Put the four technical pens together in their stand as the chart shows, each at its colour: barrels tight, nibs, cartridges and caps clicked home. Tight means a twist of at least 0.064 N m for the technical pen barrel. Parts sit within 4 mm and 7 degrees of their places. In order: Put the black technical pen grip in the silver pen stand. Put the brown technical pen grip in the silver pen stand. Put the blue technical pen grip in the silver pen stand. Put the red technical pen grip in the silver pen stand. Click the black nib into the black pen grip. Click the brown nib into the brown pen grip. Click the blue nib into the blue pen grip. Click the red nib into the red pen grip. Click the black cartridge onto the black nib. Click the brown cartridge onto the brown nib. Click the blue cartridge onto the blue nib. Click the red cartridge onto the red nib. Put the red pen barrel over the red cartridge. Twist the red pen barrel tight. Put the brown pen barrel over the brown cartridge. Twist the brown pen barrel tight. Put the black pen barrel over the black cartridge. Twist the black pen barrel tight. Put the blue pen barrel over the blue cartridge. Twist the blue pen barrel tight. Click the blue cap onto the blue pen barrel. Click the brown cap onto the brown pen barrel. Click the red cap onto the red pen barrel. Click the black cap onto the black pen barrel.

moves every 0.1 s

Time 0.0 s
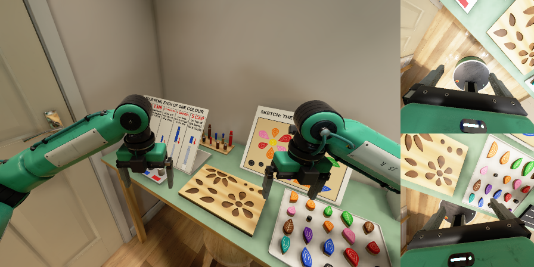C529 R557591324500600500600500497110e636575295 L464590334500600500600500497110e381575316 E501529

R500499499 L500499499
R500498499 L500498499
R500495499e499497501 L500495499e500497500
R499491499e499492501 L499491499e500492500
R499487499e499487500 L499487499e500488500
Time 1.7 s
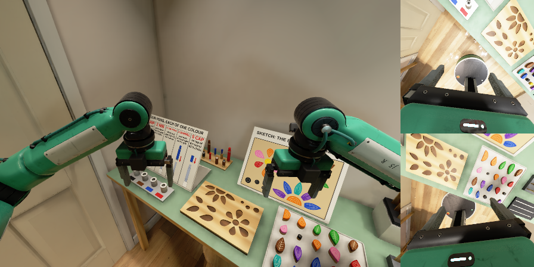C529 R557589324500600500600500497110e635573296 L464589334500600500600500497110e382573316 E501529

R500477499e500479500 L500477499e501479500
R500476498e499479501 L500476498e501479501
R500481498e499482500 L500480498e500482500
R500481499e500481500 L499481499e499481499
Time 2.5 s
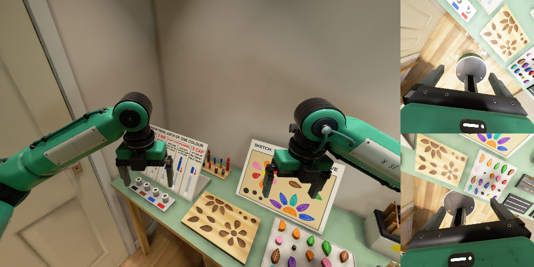C529 R557589324500600500600500497110e636575296 L464589334500600500600500497110e382574316 E501529

R500477498e499479501 L499477499e500478500
R500480498e500481500 L500480498e501481500
R500479499e499480501 L500478498e501480500
R500478499e499479501 L500478499e501480500
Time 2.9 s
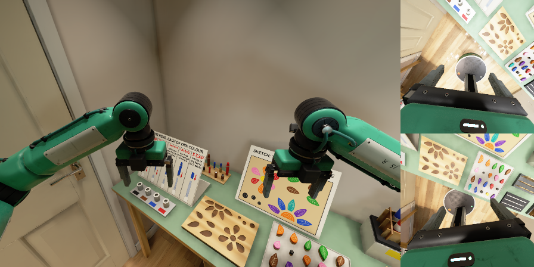C529 R557589324500600500600500497110e636575295 L464589333500600500600500497110e382574316 E501529

R499478499e499479501 L500478499e500480500
R499477499e499478501 L500477499e500479500
R499476499e499478501 L499476499e500478500
R500476498e499478501 L499476499e500477500
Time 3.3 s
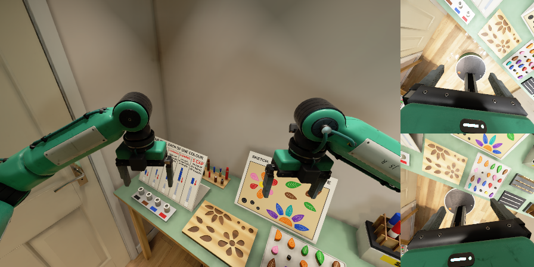C529 R557589324500600500600500497110e636575295 L464589334500600500600500497110e382574316 E501529

R500478498e500480501 L500479498e501480500
R500482499e500482500 L500482498e500483500
R499485499e500484500 L500485499e500484499
R499489499e500488499 L499489499e499488499
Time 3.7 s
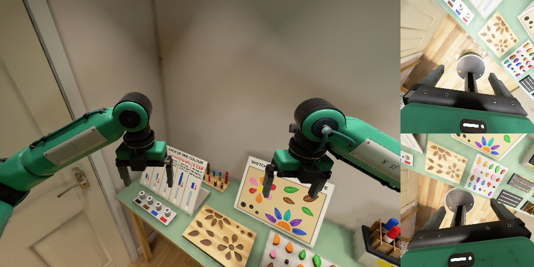C529 R557590324500600500600500497110e636575295 L464590333500600500600500497110e382574316 E501529

R500493498 L499494498
R500497498
hold
hold
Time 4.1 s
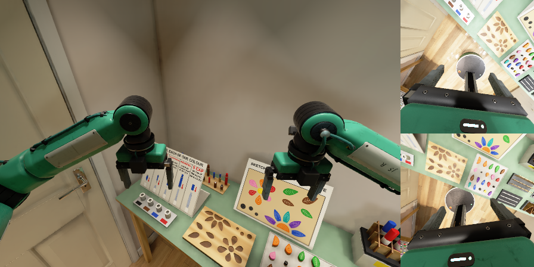C529 R557591324500600500600500497110e636576295 L463591333500600500600500497110e381575316 E501529

hold
hold
E503507
L500499499 E510528
E520555
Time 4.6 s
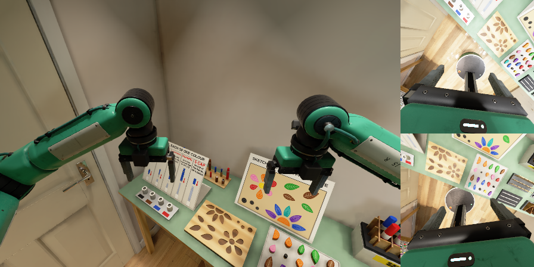C532 R559589323500600500600500495110e637574292 L466589334500600500600500495110e383574318 E503532

E527574
E526571
E518548
hold
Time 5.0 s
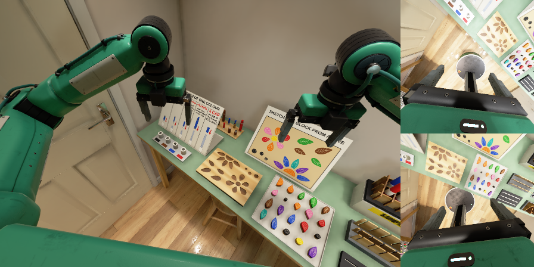C547 R568584319500600500599500486110e643569281 L476584339500600500599500486110e392568331 E508547

hold
hold
hold
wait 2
L496512493e489495495
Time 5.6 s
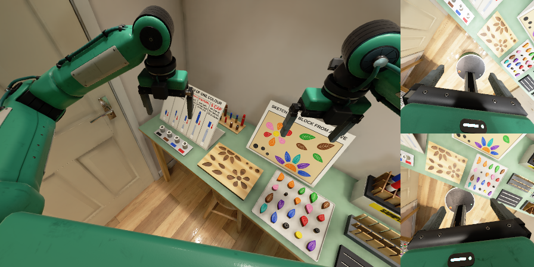C549 R569583319500600500599500484110e643568280 L477583340500600500599500484110e394568333 E509549

L493525487e477491489
L490531483e475489487
L489532482e477491487
L489534482e481502488
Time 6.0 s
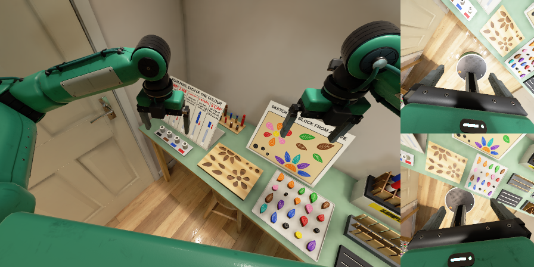C549 R569584319500600500599500484110e644568280 L474596334500600500599500485110e384564328 E509549

L490534482
L490536481
L489537480
L488537479
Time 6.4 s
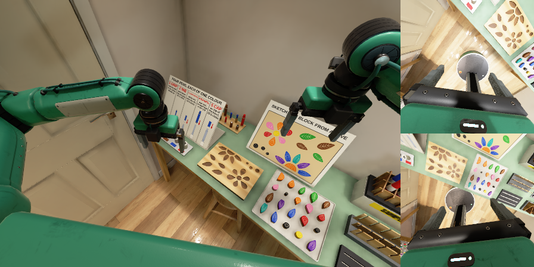C549 R569583319500600500599500484110e643568280 L470609328500600500599500485110e378569323 E509549

L488538479
L489539480
L490540481
L490541481
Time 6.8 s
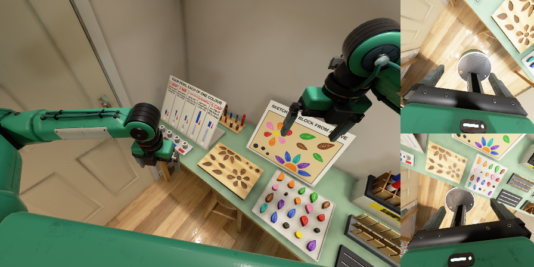C549 R569583319500600500599500484110e643568280 L465628319500600500599500485110e372578317 E509549

L489543481
L488543479
L488542478
L488543477
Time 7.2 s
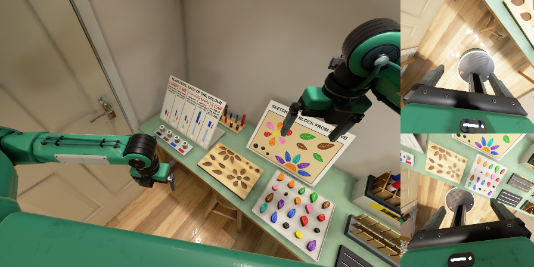C549 R569583319500600500599500484110e643568280 L460646311500600500599500484110e368586309 E509549

L487544477
L487544477
L486544476
L487544476
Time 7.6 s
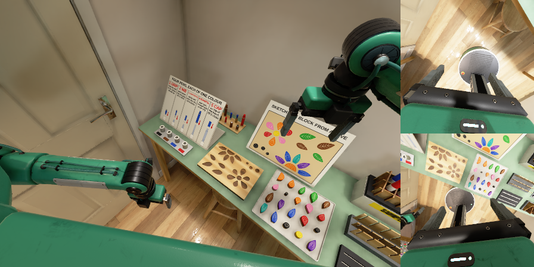C549 R569583319500600500599500484110e643568280 L455665301500600500599500484110e363593301 E509549

L488544476
L488544477e497512485
L488544477e498512487
L488543477e499513487
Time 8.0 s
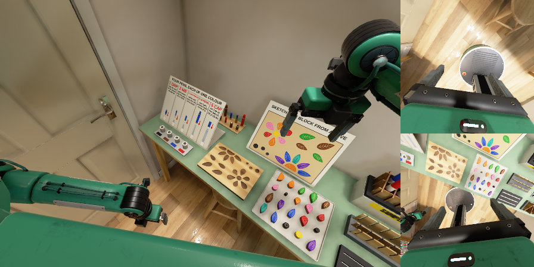C549 R569583319500600500599500484110e644568280 L450685292500600500599500484110e362600294 E509549

L488543477e499514486
L488542478e501513488
L488543479e502514489
L489541480e503514490
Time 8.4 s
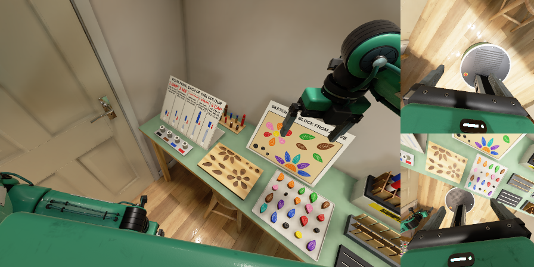C549 R569583319500600500599500484110e644568280 L445703283500600500599500484110e362606288 E509549

L488539480e503514490
L487539480e503514490
L487539480e504515490
L488538481e506515490
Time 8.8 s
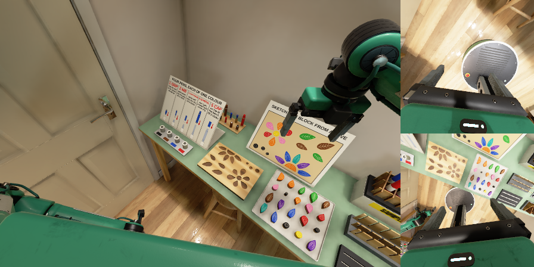C549 R569583319500600500599500484110e644568281 L439720275500600500599500484110e364612284 E509549

L489537482e507515490
L489537482e508516490
L490536482e508516490
L490534483e509516491
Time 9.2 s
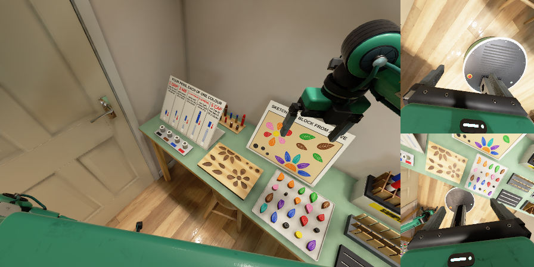C549 R569583319500600500599500484110e644568281 L435736268500600500599500484110e367619279 E509549

R500499499 L491533483e510516491
L491532483e510516490
L492529484e510515490
L495518489
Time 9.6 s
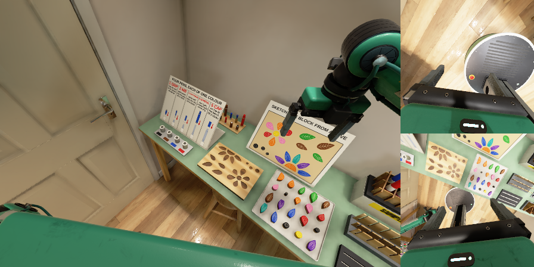C549 R569583319500600500599500484110e643568281 L431750261500600500599500484110e371626275 E509549

hold
hold
L500499500
hold
Le496501487
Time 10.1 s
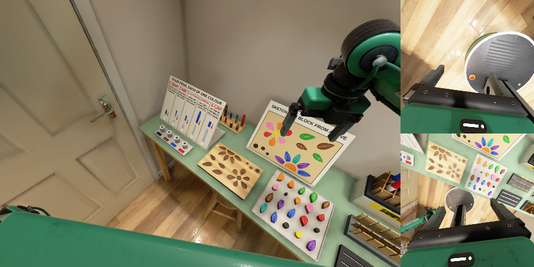C549 R569583319500600500599500484110e643568281 L431752260500600500599500484110e372626274 E509549

Le492503474
Le492504467
Le494504467
Le496503466
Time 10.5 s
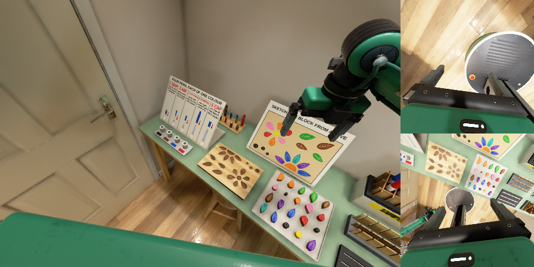C549 R569583319500600500599500484110e644568281 L431752260500600500599500484110e369628262 E509549

Le498504465
Le499505465
Le501505464
Le503505464
